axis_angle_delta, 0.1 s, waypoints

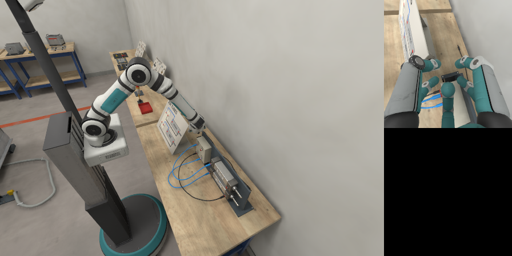R 636 14 285, 30 59 -75, 48 -77 -42, 41, tips 0 -37 147, 35 -12 146, 17 23 146, 12 -17 93, -27 -9 146. Base. Camera 197 -819 1090, 33 68 -65, 90 -43 1

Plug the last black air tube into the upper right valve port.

position: -5.8 -2.8 -2.0; rotation: 0.36 0.42 0.83 15.7; gripper: 4.1; thumb: 0.0 0.0 0.0; index: 0.0 0.0 0.0; middle: 0.0 0.0 0.0; ring: 0.0 0.0 0.0; little: 0.0 0.0 0.0
base: 0.0 0.0 0.0
